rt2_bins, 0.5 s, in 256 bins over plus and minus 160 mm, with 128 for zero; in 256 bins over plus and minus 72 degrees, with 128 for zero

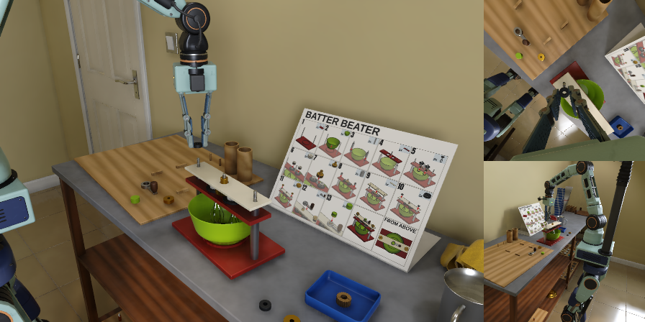R 476 -173 240, 0 0 -100, 87 -48 0, 21. Base. Camera -59 -905 559, 63 67 -39, 73 -68 0

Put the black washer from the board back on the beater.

0 129 130 101 128 128 128 255 128 128 128
